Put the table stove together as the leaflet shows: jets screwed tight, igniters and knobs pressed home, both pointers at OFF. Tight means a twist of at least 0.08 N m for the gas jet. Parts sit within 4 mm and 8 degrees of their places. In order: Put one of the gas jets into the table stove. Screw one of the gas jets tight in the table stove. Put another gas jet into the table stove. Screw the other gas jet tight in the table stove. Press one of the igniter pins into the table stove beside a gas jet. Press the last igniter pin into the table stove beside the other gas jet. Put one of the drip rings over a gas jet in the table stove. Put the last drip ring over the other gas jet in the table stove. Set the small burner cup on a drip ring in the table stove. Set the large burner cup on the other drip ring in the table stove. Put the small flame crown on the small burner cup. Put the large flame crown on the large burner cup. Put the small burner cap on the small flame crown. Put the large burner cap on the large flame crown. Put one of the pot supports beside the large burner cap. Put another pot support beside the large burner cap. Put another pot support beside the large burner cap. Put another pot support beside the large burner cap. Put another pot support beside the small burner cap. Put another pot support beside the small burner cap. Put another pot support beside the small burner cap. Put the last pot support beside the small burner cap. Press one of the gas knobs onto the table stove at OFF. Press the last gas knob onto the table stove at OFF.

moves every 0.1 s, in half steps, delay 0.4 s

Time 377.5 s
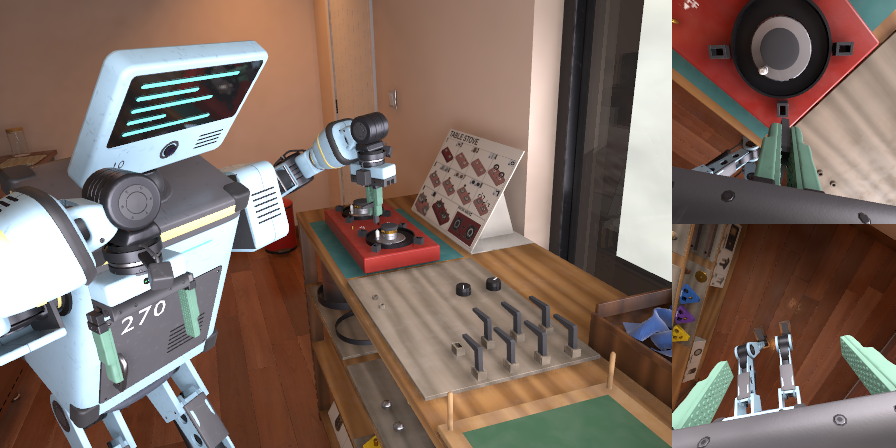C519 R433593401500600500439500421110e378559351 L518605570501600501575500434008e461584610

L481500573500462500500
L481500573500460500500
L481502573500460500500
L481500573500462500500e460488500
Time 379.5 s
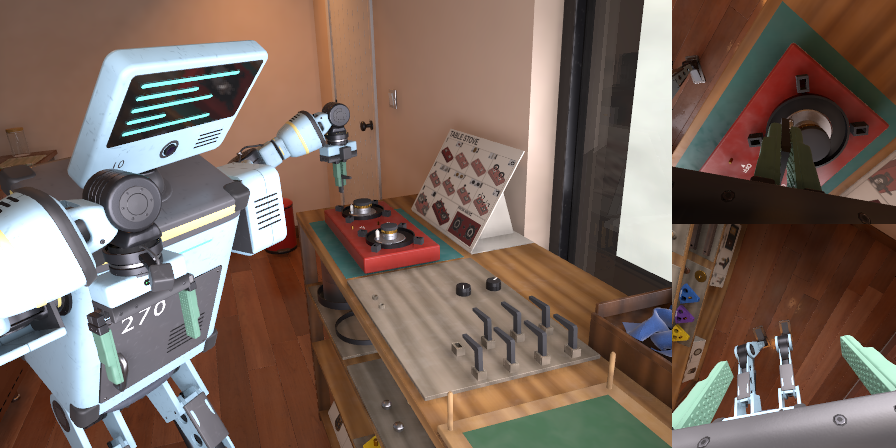C519 R433593401500600500439500421110e378559351 L497606648500600500573500568008e435580613

L501536502500484500500
L499520498500490500500
hold
hold
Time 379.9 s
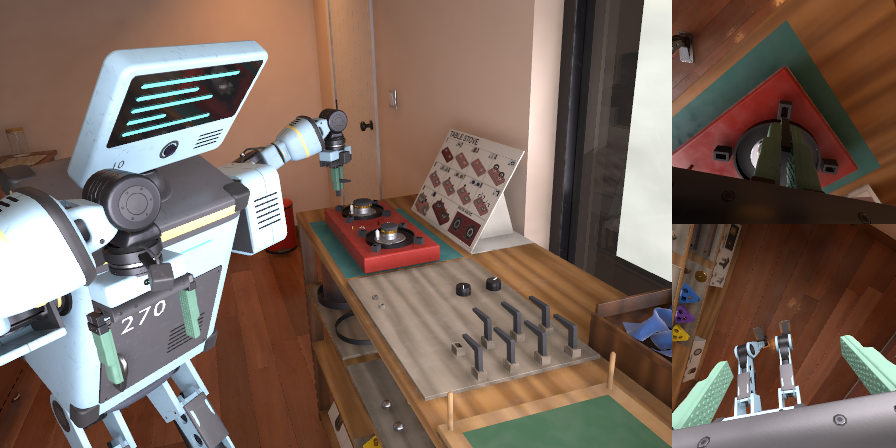C519 R433593401500600500439500421110e378559351 L496614655500600500556500583008e435583613

hold
L503504501
L503508501
L502508499
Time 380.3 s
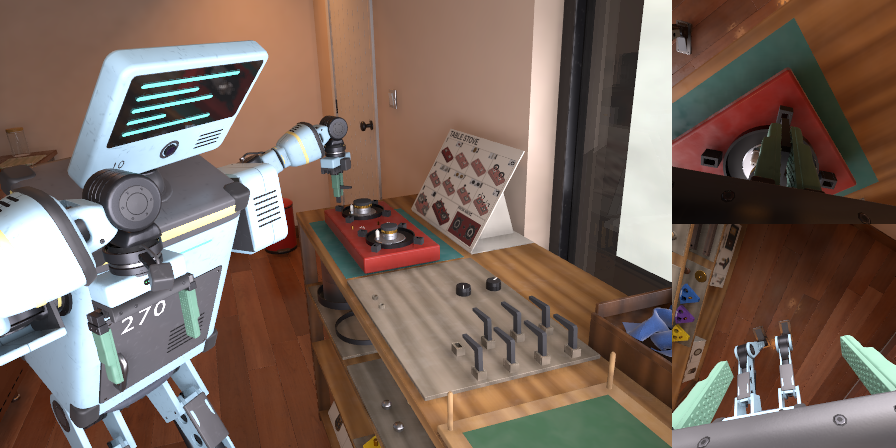C519 R433593401500600500439500421110e378558351 L495617654500600500552500586008e435584613

L499506498
L499504498
L500504500
hold
hold
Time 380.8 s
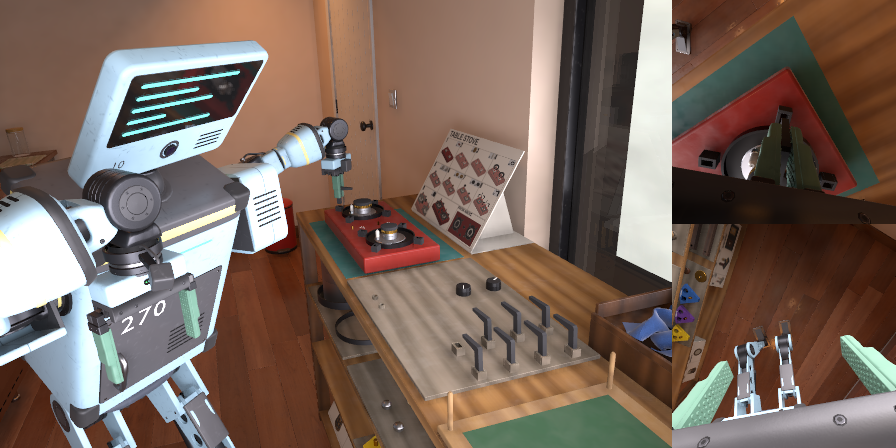C519 R433593401500600500439500421110e378558351 L496618655500600500552500585008e435585613

hold
hold
L501502497
L502504499
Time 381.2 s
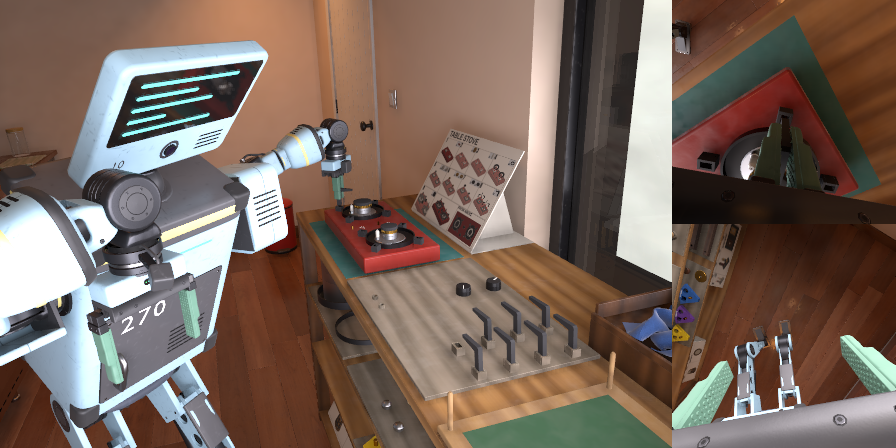C519 R433593401500600500439500421110e378558351 L496619655500600500552500585008e435586613

L500506500
L500506500
L500508500
L500500500
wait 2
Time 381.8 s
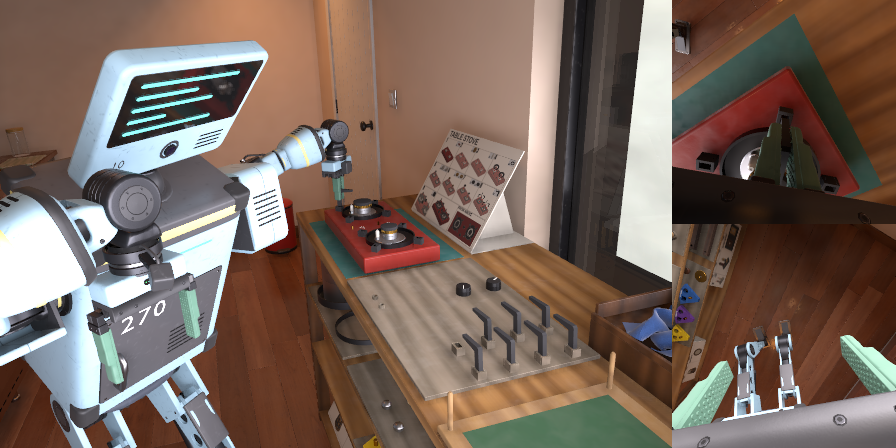C519 R433593401500600500439500421110e378558351 L496620654500600500552500585008e435586613

hold
hold
hold
L499500503
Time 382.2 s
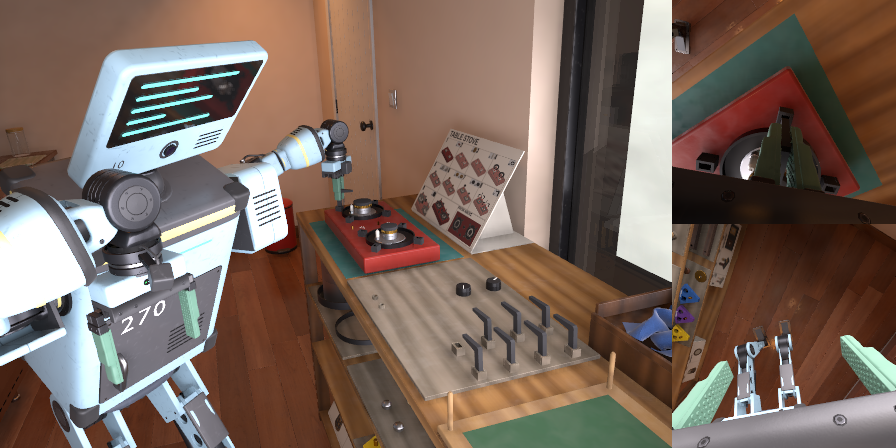C519 R433593401500600500439500421110e378558351 L496620654500600500552500585008e435586613

hold
L499500503
L498500501
L498502501
L498504501
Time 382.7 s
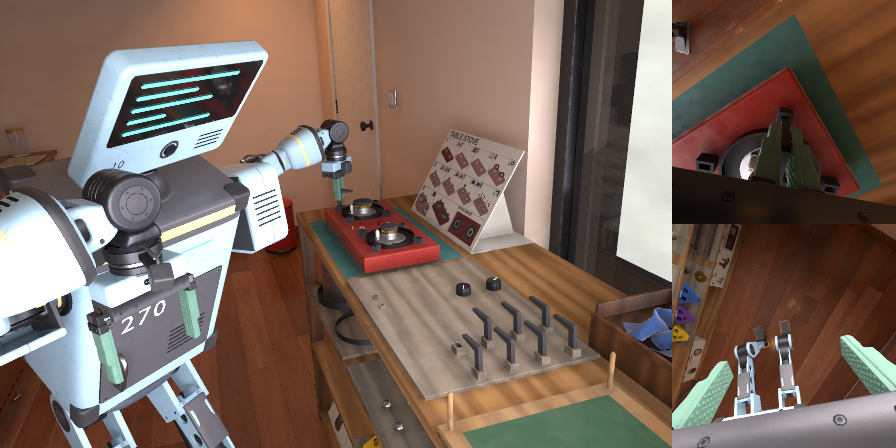C519 R433593401500600500439500421110e378558351 L496620655500600500552500586008e435586613

L500506500
L500506500
L500508500
L500508500
L500506500
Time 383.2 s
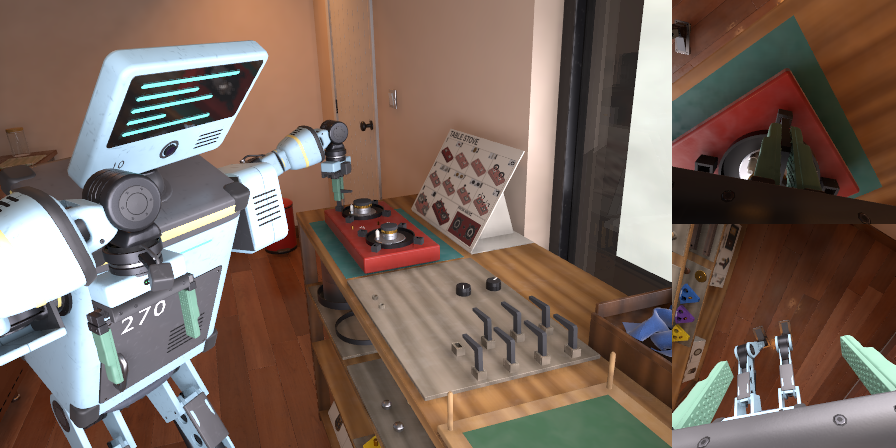C519 R433593401500600500439500421110e378558351 L496620655500600500552500585008e435586613

L501506502
L501506502
L501506502
L501506502
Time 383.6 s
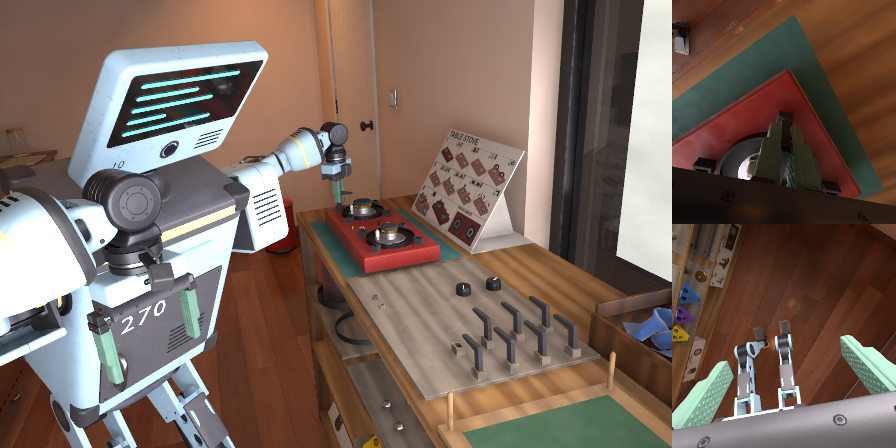C519 R433593401500600500439500421110e378558351 L496622655500600500552500585008e434587613

L501508502
L501508502
hold
L501500502
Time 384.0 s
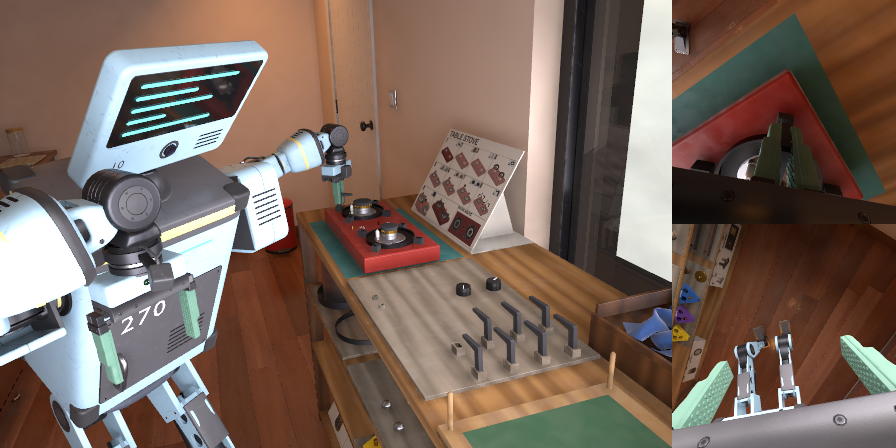C519 R433593401500600500439500421110e378558351 L496623655500600500552500585008e434588612

hold
hold
hold
hold
hold
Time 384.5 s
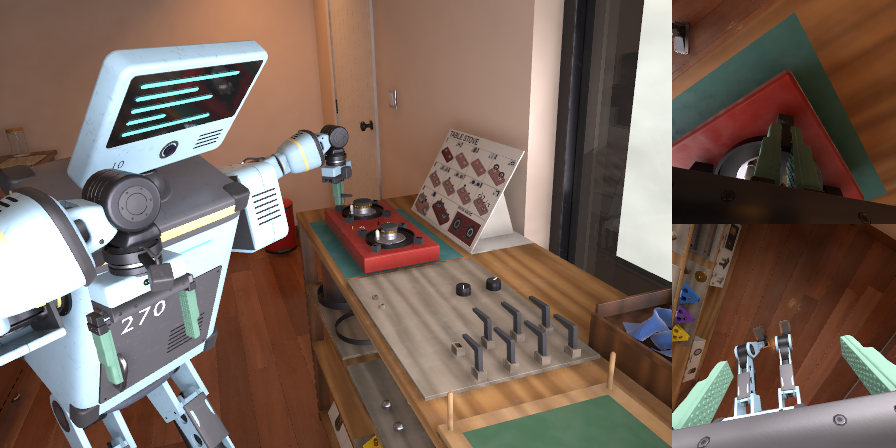C519 R433593401500600500439500421110e378558351 L496624655500600500552500585008e434588612

L501500502502500499516
hold
hold
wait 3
L498480501
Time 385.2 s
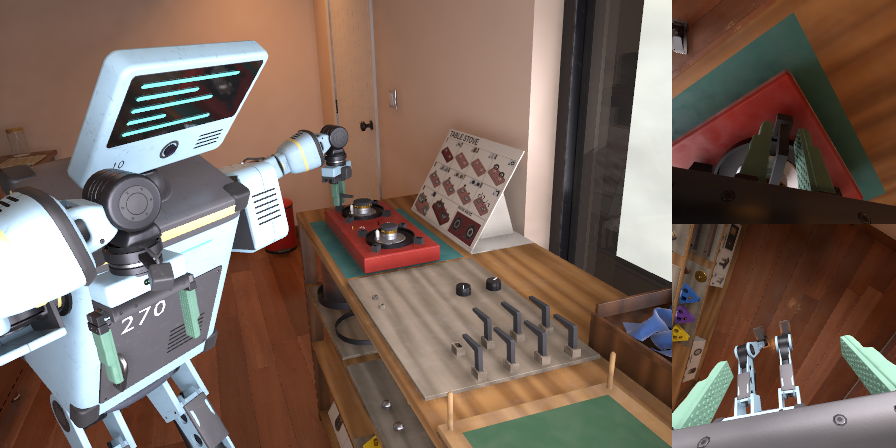C519 R433593401500600500439500421110e378558351 L496624655500600501552499585024e434588612

L499458498500502500500
L504434488500508500500
L510424473500516500500
L516440456500526500500
L520464442500534500500
L521480435498538501500
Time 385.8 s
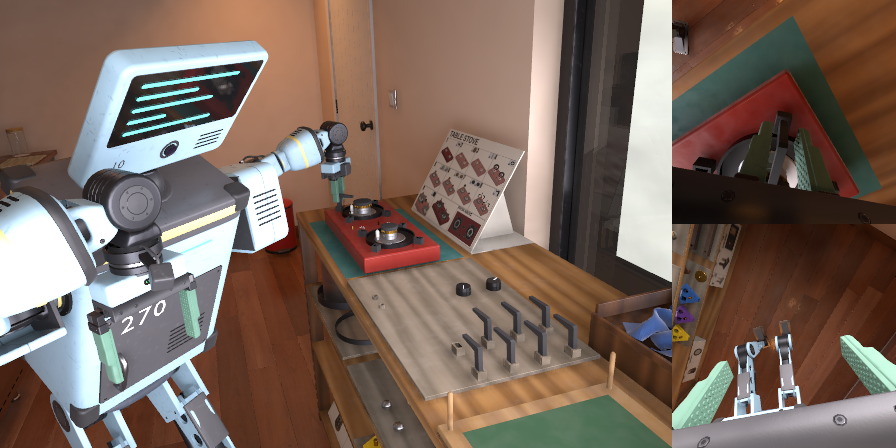C519 R433593401500600500439500421110e378558351 L496618655500600501553499585024e435584613

L521486433498540501500
L523494432500540500500
L523500432501538502500
L525502432501538502500
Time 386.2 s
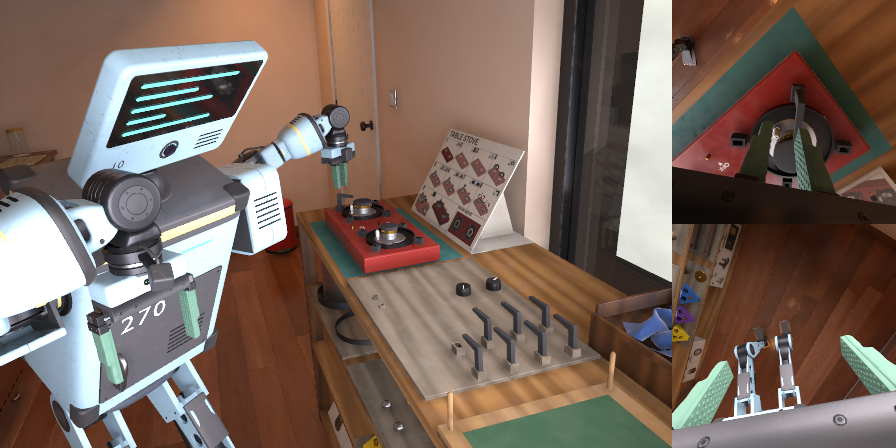C519 R433593401500600500439500421110e378558351 L499607646500600501567499574024e435582613

L527500433500538500500
L525500434498538501500
L523500432498538501500e515498501
L523502432500540500500
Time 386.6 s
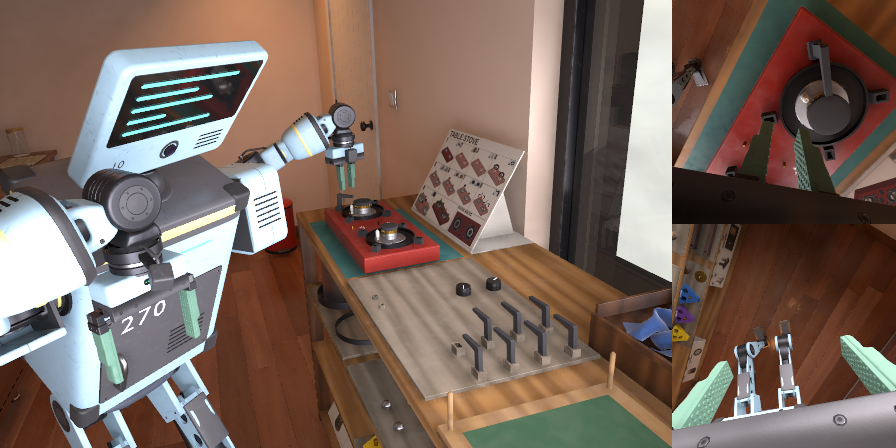C519 R433593401500600500439500421110e378558351 L504605630500600501587500549024e436583613

L523504434500540500500
L525506434500538500500
L525504434500538500500
L525502434500538500500
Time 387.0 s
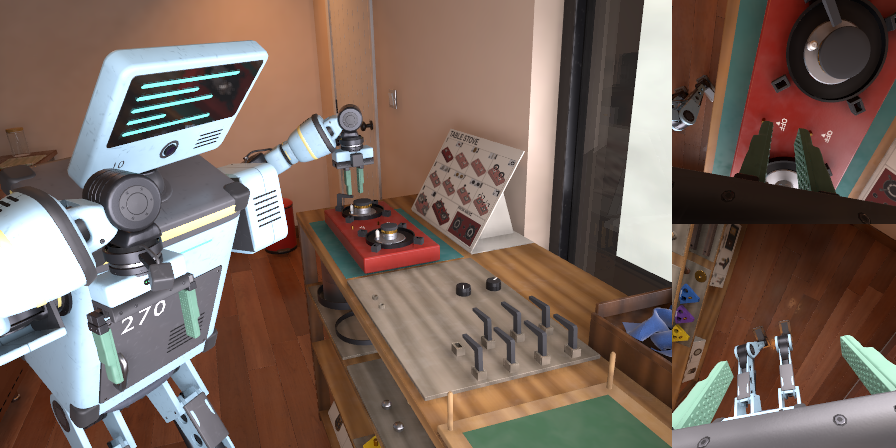C519 R433593401500600500439500421110e378558351 L509605615500600502598500522024e440583613

L523500434500538500500
L523502434500538500500
L523504434500538500500
L523502434500538500500
